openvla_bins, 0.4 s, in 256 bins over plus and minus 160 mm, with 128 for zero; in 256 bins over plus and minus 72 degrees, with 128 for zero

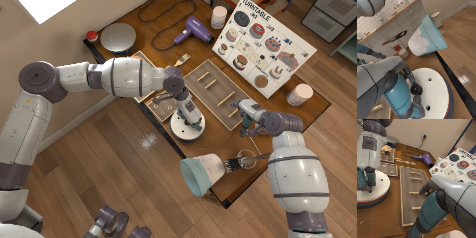R 262 0 877, -16 37 91, -21 -92 34, 85, tips 21 -14 152, 21 130 153, 9 54 93. L 48 13 932, -1 33 94, -73 -64 22, 23, tips 24 -28 133, 25 -89 136, 9 -54 92. Base. Camera 1695, -1 -34 -94

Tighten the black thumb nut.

128 128 128 128 128 128 182 128 128 128 128 128 128 128 128 128 127 127 128 127 112 81 50 128 128 128 128 128 128 128 128 128 128 128 128
